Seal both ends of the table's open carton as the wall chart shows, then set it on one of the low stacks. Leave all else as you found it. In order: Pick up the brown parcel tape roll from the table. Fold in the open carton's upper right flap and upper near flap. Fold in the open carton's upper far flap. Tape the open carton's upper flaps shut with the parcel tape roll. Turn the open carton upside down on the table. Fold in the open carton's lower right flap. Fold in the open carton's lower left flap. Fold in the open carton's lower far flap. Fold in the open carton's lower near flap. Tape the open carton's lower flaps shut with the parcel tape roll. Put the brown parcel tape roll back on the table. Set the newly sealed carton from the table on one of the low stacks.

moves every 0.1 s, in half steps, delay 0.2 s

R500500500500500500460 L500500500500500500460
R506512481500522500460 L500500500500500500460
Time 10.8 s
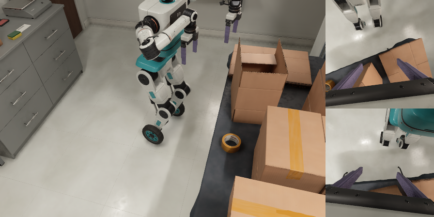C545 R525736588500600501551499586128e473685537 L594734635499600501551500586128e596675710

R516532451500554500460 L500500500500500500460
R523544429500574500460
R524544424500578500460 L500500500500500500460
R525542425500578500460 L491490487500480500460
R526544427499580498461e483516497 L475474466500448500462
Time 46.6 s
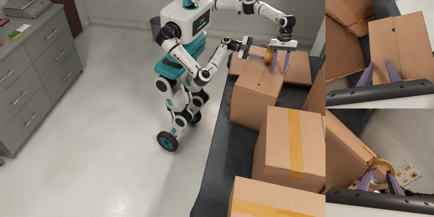C545 R642728576588498452526418551049e542742548 L646738546495592462411512543044e619685640

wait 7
R490498480495500504500
R479492461492500506500
R476490453484500509500
R478496456473500514500e473474456
R479498454453502527500e479456451
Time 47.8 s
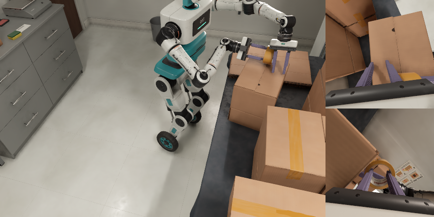C545 R638727571588499453529423557049e537741542 L646738546495593462411512543044e619685639

R481498457434502538500e485444452
R482500458424502542500e486440456
R482500461421502545500e486438461
R482500461424502545500e487436465
R482500461426502544500e484438467
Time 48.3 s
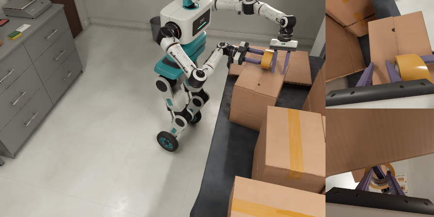C545 R632726560588499453546482587052e532727529 L646738546494593463411512543044e619685639

R481502460423502544500e482438471
R480502462423502544500e481436474
R480500462426502544500e480440480
R480500462426502544500e481442484
R479502461423500544500e478444486
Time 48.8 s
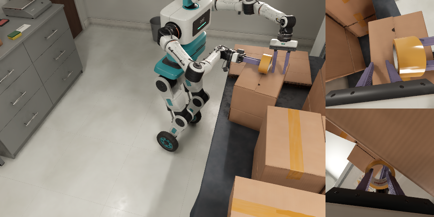C545 R626726550588501452537561570049e527709522 L646738546495592462411512543044e619685639

R482504461423500544500e479442488 Le503506500
R481502460424502542500e484440495
R480500462424502542500
R480500462424502545500
R481500460424502545500e462480488
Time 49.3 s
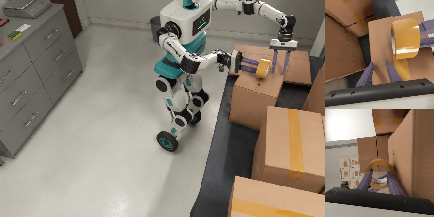C545 R621726540588501452503600506049e521693519 L646738546495592462411512543044e619685640

R481500460424502542500e450512482
R481502460424500542500e449514485
R480502462423500544500e448514486
R480500462423500544500e450510489
R480502462424500542500e449512490
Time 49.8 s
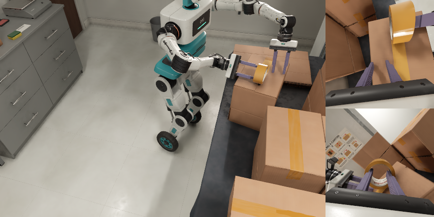C545 R615726530587501450465571439050e508693515 L646738546495592462411512543044e619685639

R480500462423500544500e448516493
R480502462423502544500e451512494
R482500461423502544500e459506498
R482500461423500544500e456508500
R479500461426500541500e451512501
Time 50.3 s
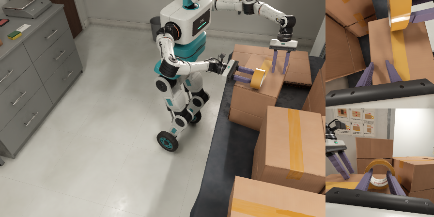C545 R610726520587500450450495414052e495696513 L646738546495592462411512543044e619685639

R478502459439500535500e452508502
R479504458453500527500e452502502
R478510456467500519500e454508504
R477520458478500514500e460514507
R480530462481500511500e472520506
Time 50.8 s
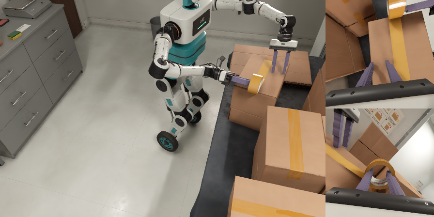C545 R604727509587499451460439431049e481698514 L646738546495592462411512543044e619685640

R485536469481502511500e481524504 Le502508503
R490542475483502510500
R492548486484500509500
R499544496489500505500
R504536502495500504500
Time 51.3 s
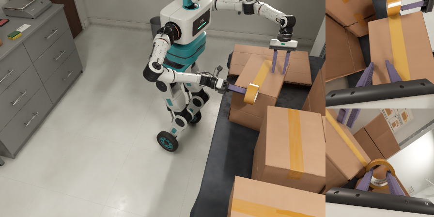C545 R600737502587498451467425443049e477703514 L646738546495592462411513543044e619685639

R504520505
hold
R502502499498500501500
hold
hold
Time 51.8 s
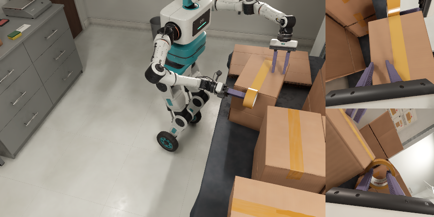C545 R600742502587498451468423446049e479704514 L646738546495593462411512543044e619685639

R503504500
R504504502
R505510504498500501500
R505522506495500504500
R505532506490498507500
R505536504489498508500
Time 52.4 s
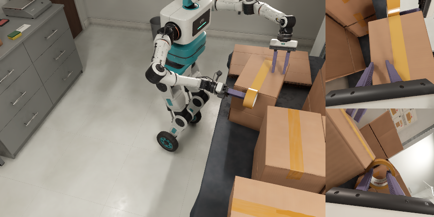C545 R600743502587498450467422447049e481705514 L646738546495593462411513543044e619685639

R505540504489498508500
R505540504489498508500
R502540503489498508500
R502538503489498508500
R502540503489498508500
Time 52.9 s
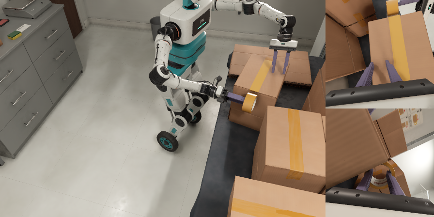C545 R600752502586498450472415456049e485709513 L646738546495593462411513543044e619685639

R504538502489498508500
R503538500490498507500
R503536500490498507500
R502528499493498507500
R502512499498498504500
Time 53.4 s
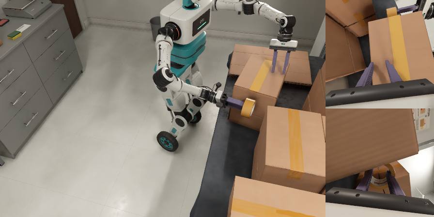C545 R600762502587498450477409464049e490713514 L646738546495593462411512543044e619685639

R501502502506500498500
R502496503516500491500
R505490504524500485500
R505484504525498484500
R505486504521498488500
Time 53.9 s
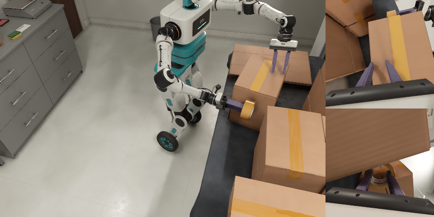C545 R600764502587499450475412459049e489714514 L646738546495593463411512543044e619685639

R505492504511498492500
R505496504503498498500
hold
hold
hold
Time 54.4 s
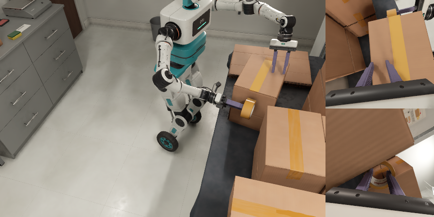C545 R600762502586499450469420449049e488714514 L646738546495593463411512543044e619685639

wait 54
L500492510499498498460e516484528
L499472526495498496460e534466554
L503466545491496494460
L503474562488494494500
L504482571487494492466
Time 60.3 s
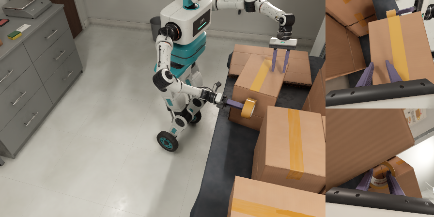C545 R601762503587499451470420448049e488714514 L646735550497592460410515542044e625680651

L505492583485494493500
L505498595483494493500
L505502602483494493500
L504506598483494493500
L504518581485494493500
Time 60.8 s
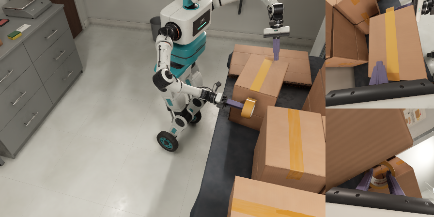C545 R601762503587499451470420448049e488713514 L648731572508584447410529532000e635677687

L503530559489496495500
L499548530496498498500
L497562507e504516505
L495556494
L492540489
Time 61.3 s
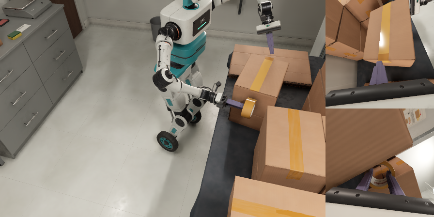C545 R600762503587499451470420448049e488713514 L648740589515578439410536524000e635683705

L488522484
L489506481
hold
L495498494
L501488504
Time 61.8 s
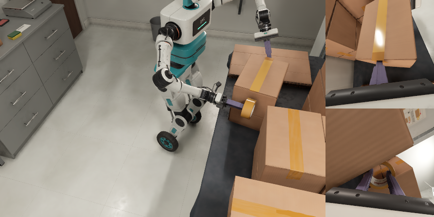C545 R600762502586499450469420449049e488713514 L647747586515578440410536524000e636684701

L505472511
L504452509
L499444498
L490460483
L484482472
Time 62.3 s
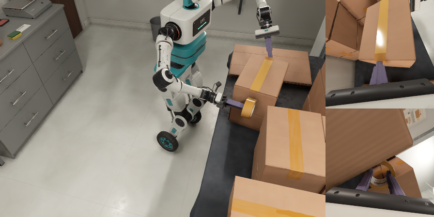C545 R601762503587499451470420448049e488713514 L647739587515578439410536525000e635681703

L486502473e500488473
L487514475
L481514467498500501500
L473512453497500502500
L465506441494500502500
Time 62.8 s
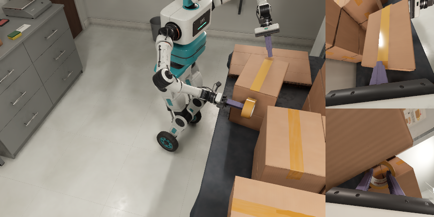C545 R601762503587499451470420448049e488714514 L644737580514578439410536525000e636679695

L460506435495500504500
L458506429494502505500
L458506429494502505500e493498436
L460506431494500505500e489496434
L460506431494500505500
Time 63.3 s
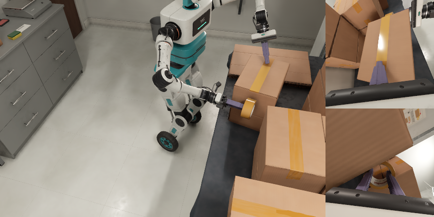C545 R600762502586499450469420449049e488713514 L635737564513576436409535523000e635678679

L460506431494500505500
L460506431492500503500
L460506431494502502500
L460506431495502504500
L461506429494500505500
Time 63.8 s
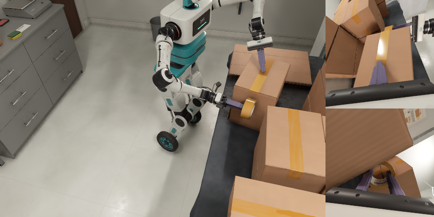C545 R600762502586499450469420449049e488713514 L624737546511573432408534521000e631679662

L464506430492500503500
L464506430492500503500e471510442
L464508430492500503500
L460512428494500502500
L461510432495500504500
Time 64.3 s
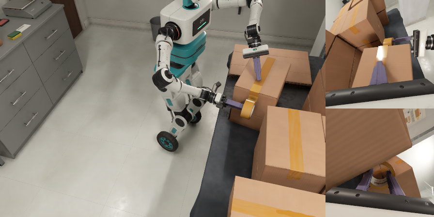C545 R600762502587499450469420449049e488713514 L614737528508570429407532520000e624682647

L467512440495502504500
L472514454495502504500
L490498480
L507478510
L523474535504500495500
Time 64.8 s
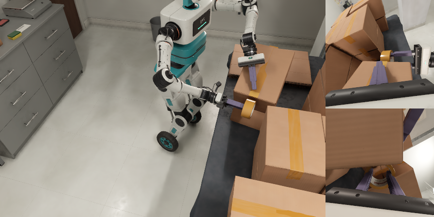C545 R601762503587499451470420448049e488713514 L606739513507567426407530519000e616686636

L537478557509498491500
L545488576515498489500
L552498588519498486500
L550502590520496483500e519460550
L543502580519496486500e512464543
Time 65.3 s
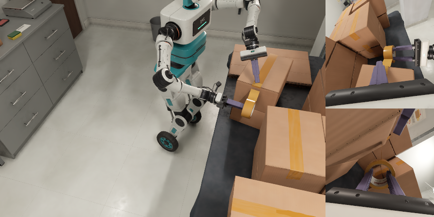C545 R601762503587499451470420448049e488713514 L614733527513572431409535520000e623678648

L528500552513498491500
L514502522
L505502506
hold
hold
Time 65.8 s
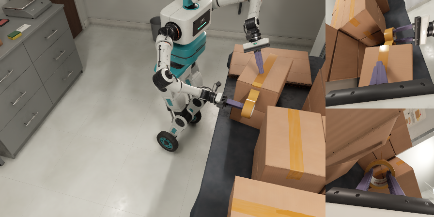C545 R601762503587499451470420448049e488713514 L622734542521577440412541523000e625673655

hold
L500500500
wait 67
L479498464495504506500
L460496428488508514500
L454498420489508515500
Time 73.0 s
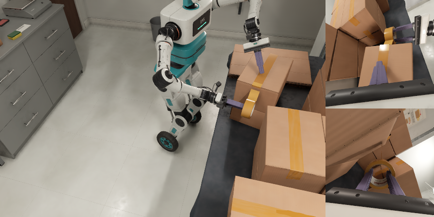C545 R601762503587499451470420448049e488713514 L620733539518577438411540523000e625674653

L458502432489508513500
L473512460
R500496500503500498500 L492520486497502502500
R503484508522502486500 L500524497
R506470515543504474500 L503522500
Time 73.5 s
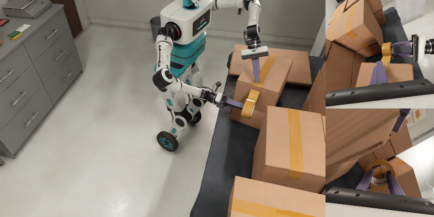C545 R601762503587499451469421447049e488713514 L612736524508573433409533526000e621681643

R508462519549504469500 L501514502
R508462519549504469500e499494498 L500512503500500500500
R510464517548502470500
R511466519544502473500
R510472517541500475500
